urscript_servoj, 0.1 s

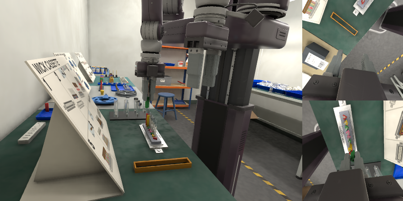R joints -37 37 44 113 1 -14 -33, 240 -53 139, 0 -1 -100, 93 -36 0, 13. L joints 1 1 59 117 -2 3 -84, 267 192 232, 0 0 -100, -100 -8 0, 50. Torso joints 893. Base. Camera 607 459 284, -58 -78 -24, -81 58 6
servoj([-0.6487, 0.6473, 0.7648, 1.9775, 0.0186, -0.2448, -0.5754]) # right
rq_move(219) # right
servoj([0.0113, 0.0143, 1.0325, 2.0423, -0.0332, 0.0511, -1.4665]) # left
rq_move(119) # left
set_torso([0.893])
set_base([0.000, 0.000, 0.0000])

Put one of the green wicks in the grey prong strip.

servoj([-0.7031, 0.6753, 0.7593, 1.9446, 0.0022, -0.2365, -0.4964]) # right
rq_move(228) # right
servoj([0.0104, 0.0153, 1.0317, 2.0427, -0.0284, 0.0503, -1.4703]) # left
